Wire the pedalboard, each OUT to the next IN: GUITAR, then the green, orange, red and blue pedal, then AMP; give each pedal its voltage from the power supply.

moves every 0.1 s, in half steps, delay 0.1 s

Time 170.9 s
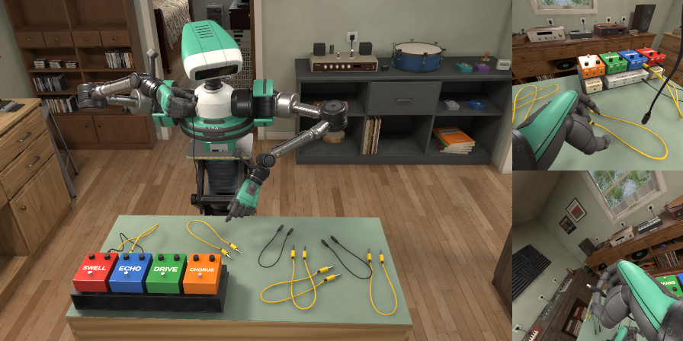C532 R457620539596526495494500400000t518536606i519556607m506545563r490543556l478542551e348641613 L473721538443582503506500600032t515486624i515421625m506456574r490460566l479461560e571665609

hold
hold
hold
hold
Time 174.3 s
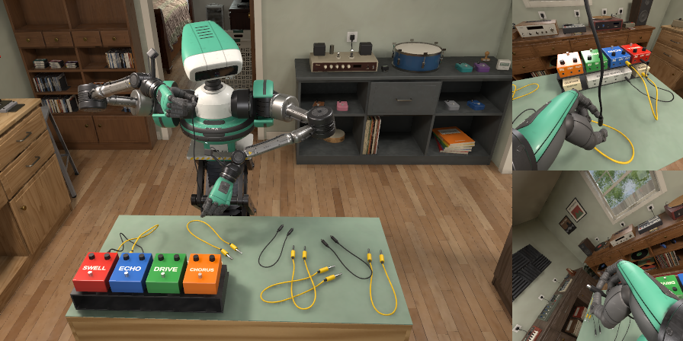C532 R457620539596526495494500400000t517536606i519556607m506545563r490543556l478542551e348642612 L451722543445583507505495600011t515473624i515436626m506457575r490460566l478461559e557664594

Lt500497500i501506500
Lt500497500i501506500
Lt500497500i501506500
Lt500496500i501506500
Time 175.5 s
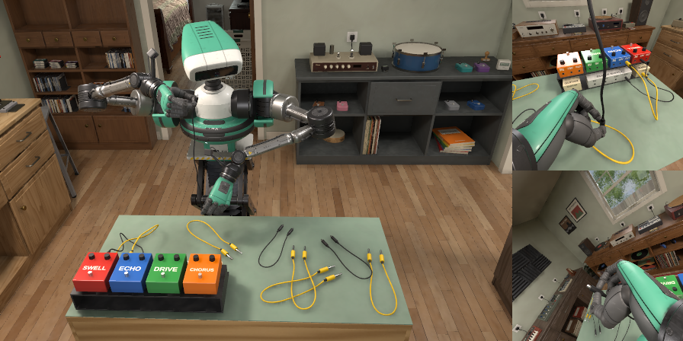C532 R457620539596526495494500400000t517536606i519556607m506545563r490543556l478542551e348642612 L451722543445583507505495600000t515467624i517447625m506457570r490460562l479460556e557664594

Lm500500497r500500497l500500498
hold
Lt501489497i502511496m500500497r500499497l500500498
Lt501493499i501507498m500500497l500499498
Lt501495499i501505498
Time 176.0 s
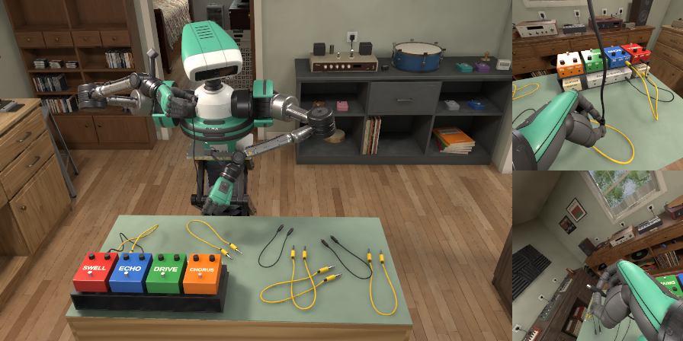C532 R457620539596526495494500400000t517536606i519556607m506545563r490543556l478542551e348642612 L451722543445583507505495600001t515467624i516446626m506456566r490459558l479460553e557664594

Lt501497499i501503499m500500499
Lt500499500i500501500m500500502r500501501l500501501
Lt500500499i500499500
Lt500501499r500500501
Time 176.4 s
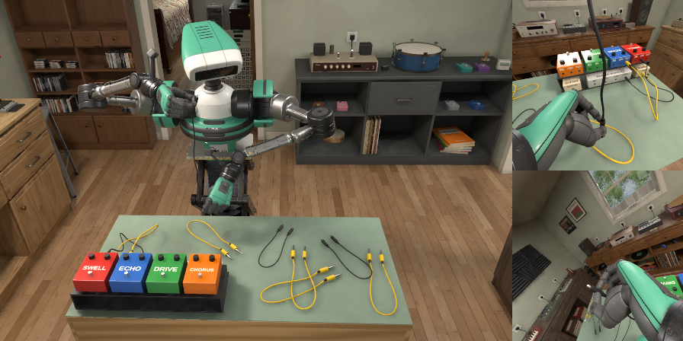C532 R457620539596526495494500400000t517536606i519556607m506545563r490543556l478542551e348642612 L451722543445583507505495600002t515468624i516445626m506456567r490460558l478460553e557664594

Lt500502499i500498499
Lt500503500i499497499
Lt500508501i499488500m500500502r500500502l501500502
Lt500511501i499485501m500499503r500502503l501501503
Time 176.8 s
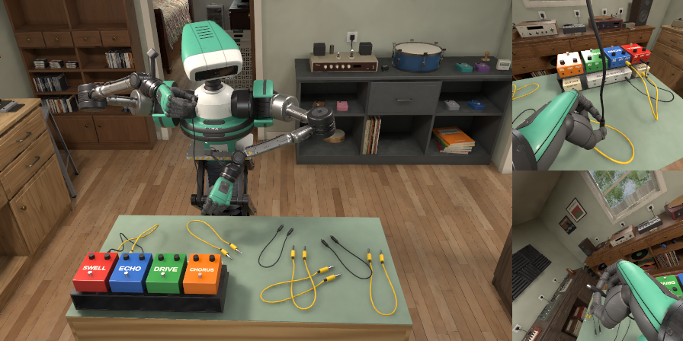C532 R457620539596526495494500400000t517536606i519556607m506545563r490543556l478542551e348642612 L451722543445583507505495600009t515472624i516441625m506456568r490460559l478460554e557664594

Lt500508500i499488500m500499504r500502503
Lt500502500m500500502r500500502l500501502
Lm500500502r500500502l500500502
Rt501506498i502493496 Li500499500m500500502r500500502
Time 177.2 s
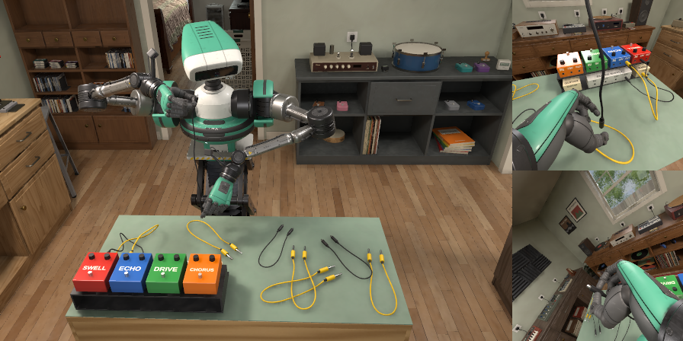C532 R457620539596526495494500400000t517536606i519556607m506545563r490543556l478542551e348642612 L451722543445583507505495600021t515479624i515429625m506456571r491461563l479462557e557664594

Lt500493500i500505500m500501503r500499503l500499502
L503498500t500488500i500511500
L506498500t500496500i500503500m500500501
L507498499i500501500
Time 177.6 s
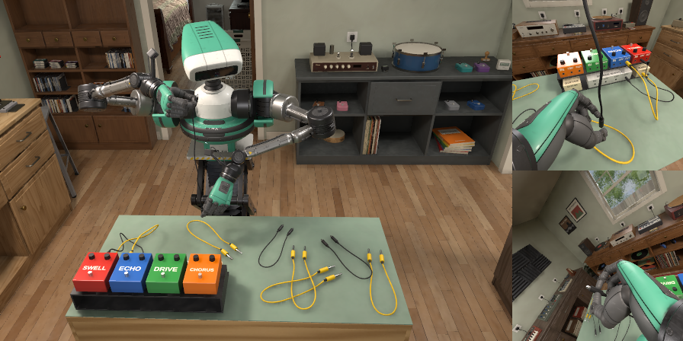C532 R457620539596526495494500400000t517535606i520556607m506545563r490543556l478542551e348642612 L451721543445583507505495600009t515470624i515435625m507457574r491460565l479461559e557664594

L507500499t500504500i500497500
L506500500i500498500
L506500500t500505500i500495500
hold
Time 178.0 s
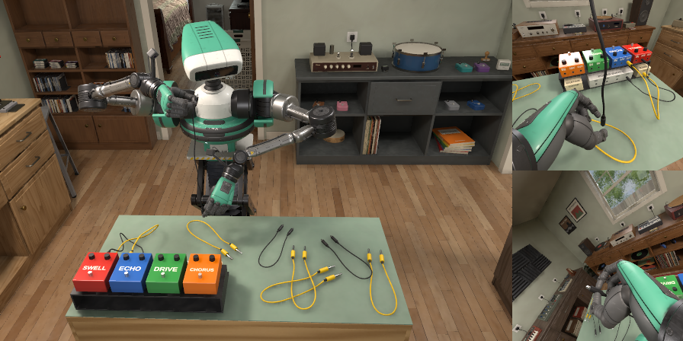C532 R457620539596526495494500400000t517535606i520556607m506545563r490543556l478542551e348642612 L453721543445583507505495600014t515474624i515433625m507456574r491460566l479461559e558664595

Li500496500
L496500501
L493500501t500501500
hold
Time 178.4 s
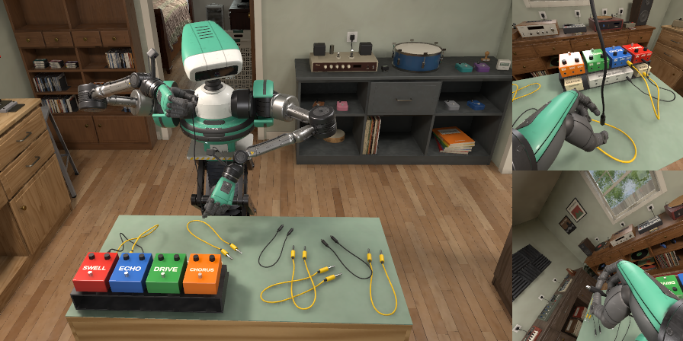C532 R457620539596526495494500400000t517535606i520556607m506545563r490543556l478542551e348642612 L452722543445583507505495600020t515477624i515428625m507456574r491460566l479461559e558664595

hold
hold
L498498501i500501500
L496498501t500495499i500504499m500500499
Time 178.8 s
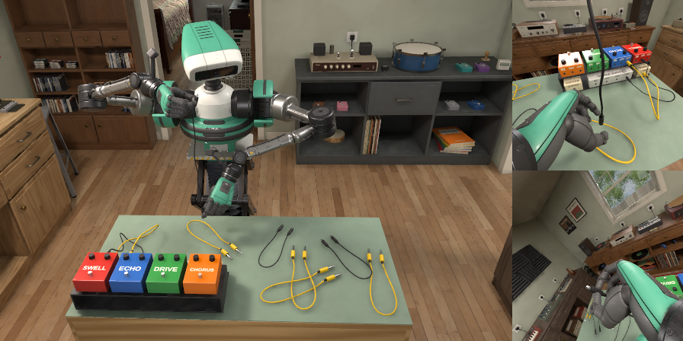C532 R457620539596526495494500400000t517535606i520555607m506545563r490543556l478542551e348642612 L452721543445583507505495600021t515478624i515428625m507456574r491460566l479461559e558664595

Lt500498500i499501500m499500500
L497500500t500496500i499503500
Li500503501m500500501
Lt500497500i500504500
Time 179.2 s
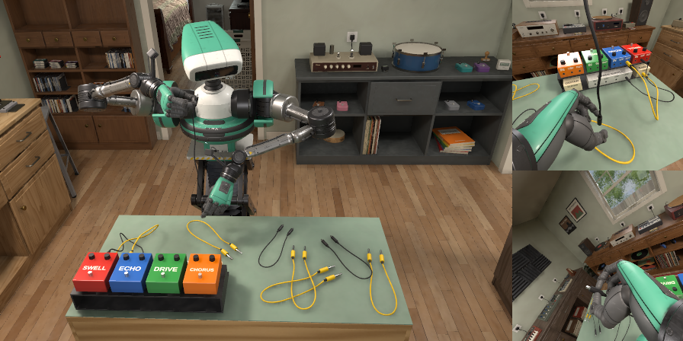C532 R457620539596526495494500400000t517535606i520555607m506545563r490543556l478542551e348642612 L451721543445583507505495600015t515474624i515431625m506456574r491460566l479461559e557664594

Lt501497499i501504499
Lt501491498i501509498m500500497r499500498l500500498
Lt500503500i500497500m499500500r499500500l500500501
Rt502507497i500494496 L503498497499500498500m500500501r500500501
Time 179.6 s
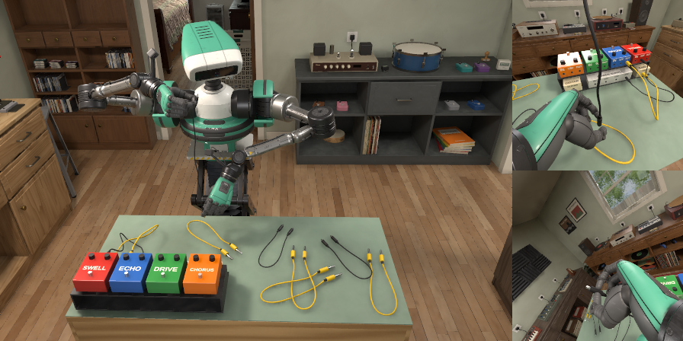C532 R457620539596526495494500400000t517535606i520555607m506545563r490543556l478542551e348642612 L451721543445583507505495600007t516469623i516437624m506456573r490460565l478461558e557664594

L508496494499500496500t499508501i499493501
L505496493t500506501i500495501
L499498496499500498500i500497500
L497498497
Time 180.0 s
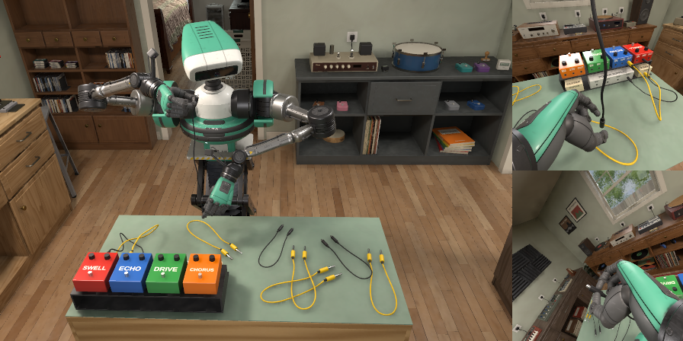C532 R457620539596526495494500400000t518535606i519555607m506545563r490543556l478542551e348642612 L452721541447584506505496600020t515478624i516429626m506456574r490460566l478461560e557663594

hold
hold
hold
Lt500497500
Lt500493499i500505499m500500499r500500499l501500499
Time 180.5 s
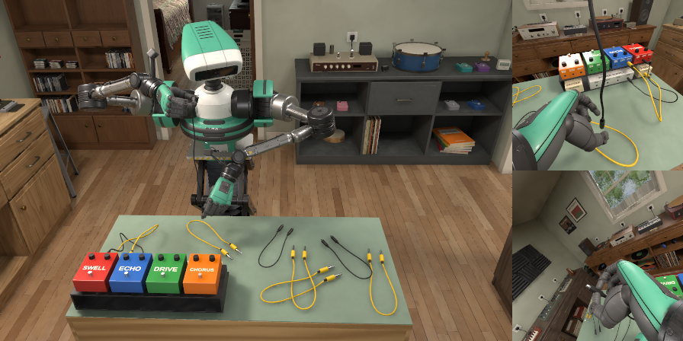C532 R457620539596526495494500400000t518535606i519555607m506545563r490543556l478542551e348642612 L452721541447584506505496600020t515478625i516429625m506456574r490460566l478461560e557663594

L498498501t500498500i500501500m499500500r499500500l501500500
Lt500497499i500502500m500500499r499500500
Lt500493498i500505499m500500498r500500498l500500498
L498500501t500499500i499503500m500500501r501500500l500501500
Lt500499500i500501500m500500501
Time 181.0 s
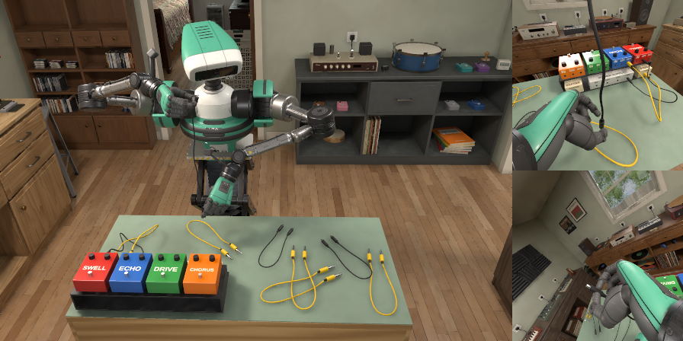C532 R457620539596526495494500400000t518535606i519556607m506545563r490543556l478542551e348642612 L452721541447584506505496600012t515472623i516432625m506456573r490460565l479461559e557663594

Lt501495499i501505499m500500499r500499499l500500499
Lt500502501i500499501m500500501r500500501l500499500
Lt500498500i500503500m500500499r499500500
Lt499504501i499498501m500500501r500500501l500500501
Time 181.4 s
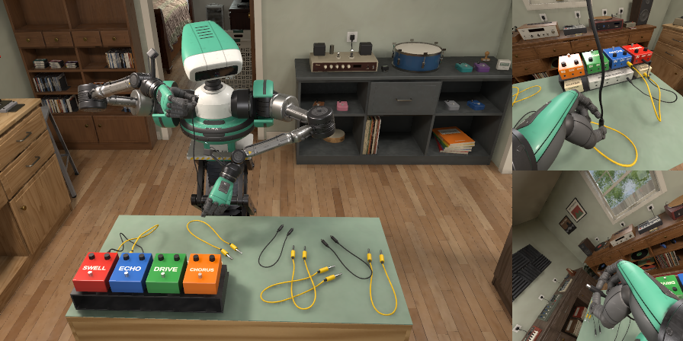C532 R457620539596526495494500400000t518535606i519556607m506545563r490543556l478542551e348642612 L452721541447584506505496600009t515470624i516435625m506457573r490460566l478461559e557663594

hold
Lt500500501i500501500
Lt501494499i501506498m500500499r500500499l501500499
Lt500498500i500503500m500500501r499500500l501500500
Lt500501500i499499500m500500501
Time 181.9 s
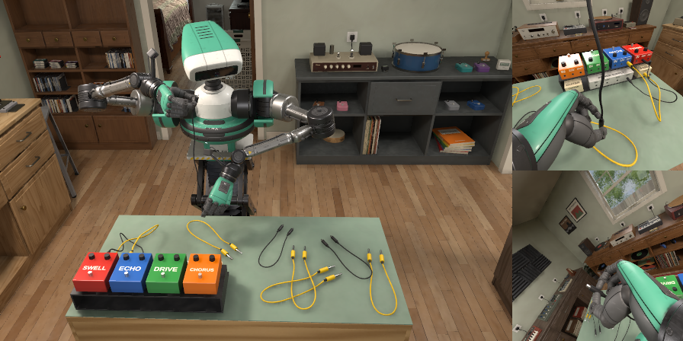C532 R457620539596526495494500400000t518535606i519556607m506545563r490543556l478542551e348642612 L452721541447584506505496600006t515468624i516438624m506457573r490460565l479461559e557663594

Li499498501r500500501
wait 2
Lt500495500i501505500
hold
Li501505500
Lt500496500i500505500
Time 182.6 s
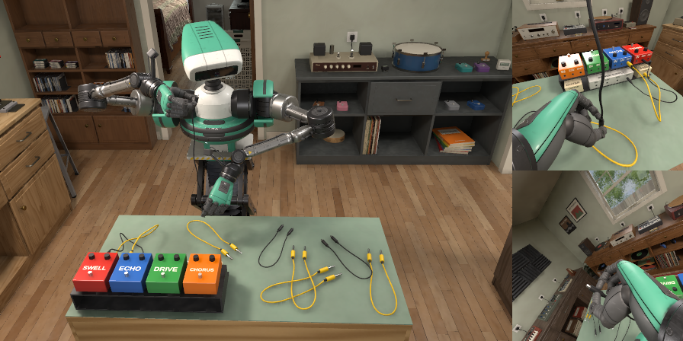C532 R457620539596526495494500400000t518535606i519556607m506545563r490543556l478542551e348642612 L452721541447584506505496600003t515466624i516440625m506457574r490460566l479461560e557663594

Li500505500
Lt499500500i500503500
Lt500495498i501506498m500500499r500500499
Lt501489496i502510495m500500497r500500497l500500498
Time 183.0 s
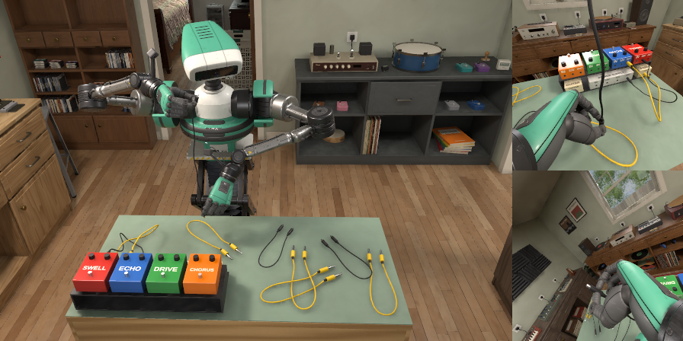C532 R457620539596526495494500400000t518535606i519556607m506545563r490543556l478542551e348642612 L452721541447584506505496600001t515466625i516442626m506457574r490460566l479461560e557663594

Lt502485495i502513494
Lm500500497r500500497l501500497
Rt501507496i501494497 Lm500500497r500500497
Lm500500497r500500497l501499497
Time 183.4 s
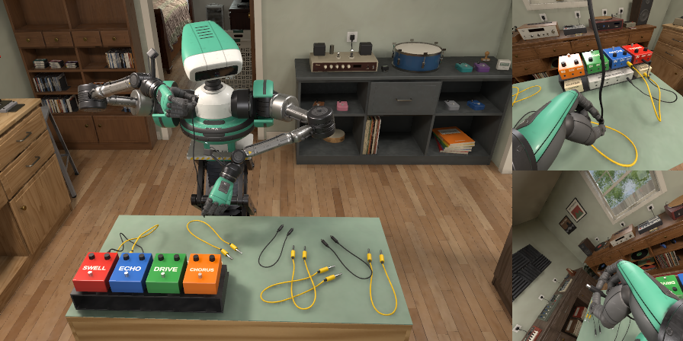C532 R457620539596526495494500400000t518535606i519556607m506545563r490543556l478542551e348642612 L452721541447584506505496600000t515464624i516444625m506457571r490460563l479461557e557663594

Li502512496m500500497r500500497
hold
Lm500500497r500499497l500500498
hold
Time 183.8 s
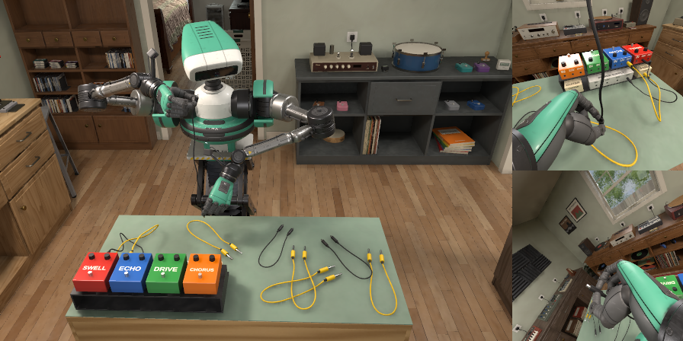C532 R457620539596526495494500400000t518536606i519556607m506545563r490543556l478542551e348642612 L452721541447584506505496600000t515464624i516444625m507456568r490460560l479460554e557663594

Li502513495m500500497l500500498
R490504501
R472516501500500503500 L500498500499502498500m500499498r499499499l500499499
R449532499500500506500 L500494500499504496500
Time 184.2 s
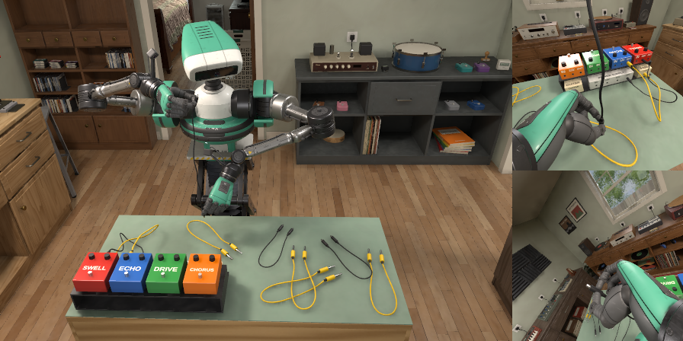C532 R456620539596526495494500400000t518536606i520556607m506545563r490543556l478542551e347642613 L452721541447584506505496600000t515464624i516444625m507456565r490459557l479460552e557663594

R428546498501500507500 L503488500500506494500
R418556499501500510500e458536543 L507472499498512486500m500500499r500499499l500499499
R419564501502498512500 L516452497495524473500
R435560500501498510500 L521434497491534465500e490440503
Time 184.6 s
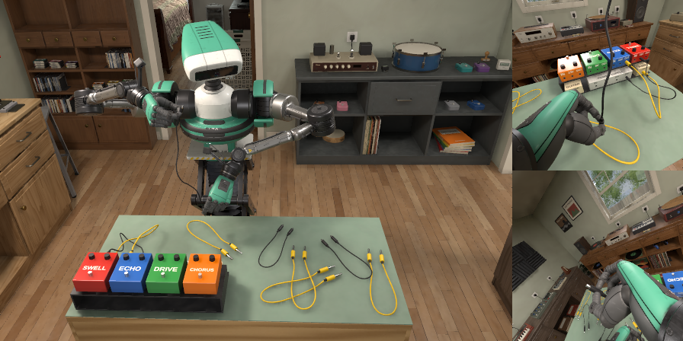C532 R442630539595531494494500400000t518536606i520556607m506545563r490543556l478542551e340649619 L453718541452587508510496599000t515464624i516444625m507455563r490458557l478459551e557660594

R457552499501500510500 L523428499490540461500e487438506
R477540498 L526424499486542459500
R487534498501500504500 L528428499483542459500
R493526498501498504500 L526424496479542460500
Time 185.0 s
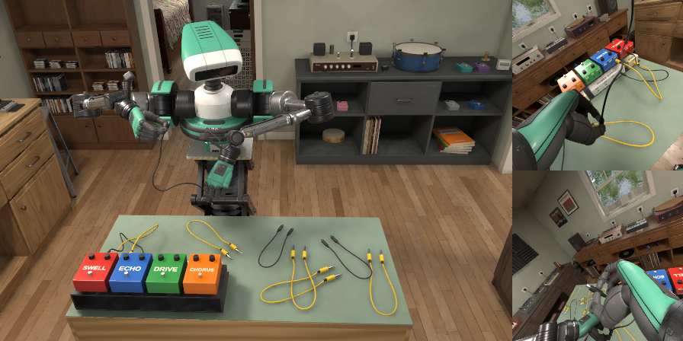C532 R432642539593537494494500400000t518536606i520556607m506545563r490543556l478542551e335655625 L459704541480598510536497593000t515464624i516444625m507455563r490458556l478458551e554648595

R493528501501500504500 L524428501476542460500
R494528502500500506500 L524428501473542462500
R494528502 L525428502472542466500e507468520
R494530502501500504500 L530426501468540469500e514472525
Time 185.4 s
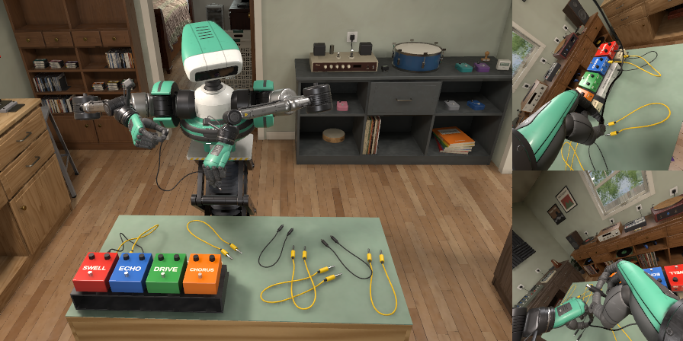C532 R430648539591540495495500400000t518536606i520556607m506545563r490543556l478542551e334657627 L466687540513599491565498576000t515464624i516444625m507455563r490458556l478458551e554639598

R493528501501500504500 L531428503467540470500e519478528
R494528500501500504500 L532432504464542473500e526490530
R496526501500500503500 L532432504464542476500e533496535
R496524501498500504500 L534432503462540480500
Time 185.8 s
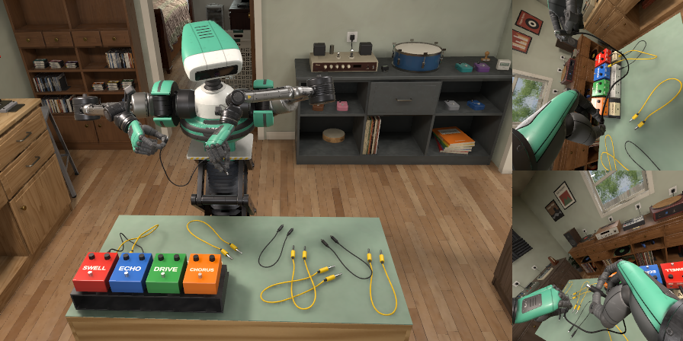C532 R428655539590543495495500400000t518536606i520556607m506545563r490543556l478542551e333659628 L473671539525588461585499553000t515464624i516444625m507455563r490458556l478458551e559637605

R496526501500500506500 L535432501459540482500
R494524500501500504500 L535436501459540485500
R496524501501500504500 L534444503464536489500
R497520500 L528452502469530492500
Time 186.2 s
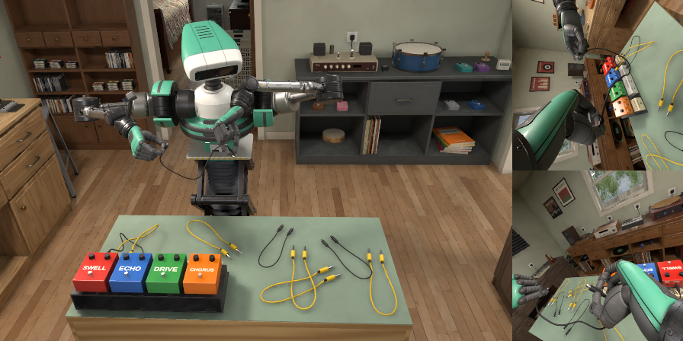C532 R427660539589546495495500400000t519536606i520556607m506545563r490543556l478542551e333660629 L480656539519569430596500527000t515464624i516444625m507455563r490458556l478458551e569641614

R497516500 L520460502476524497500
R497512500 L513474500485516497500
R497506500
hold
